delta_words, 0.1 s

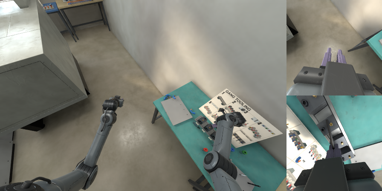R 584 797 183, 0 100 1, -98 0 -19, 5. L -188 691 367, 4 79 61, 97 12 -22, 22. Base. Head 15 60. Camera 1795, 0 86 51, 100 0 0

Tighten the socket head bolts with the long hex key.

R down 4 near 4 cw 2 close 5 L left 1 near 1 B500500500
